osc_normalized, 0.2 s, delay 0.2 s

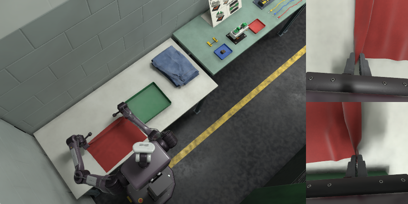R 558 -164 51, 2 0 -100, 100 3 2, 2. L 550 252 50, 3 0 -100, -100 -3 -3, 10. Base. Camera -140 115 2206, 27 -24 -93, -64 -77 1

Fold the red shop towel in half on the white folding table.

[-0.113, 0.001, 0.092, 0.002, -0.103, 0.000, 0.90, -0.121, -0.005, 0.090, 0.005, -0.112, -0.006, 0.89, 0.000, 0.000, 0.000]
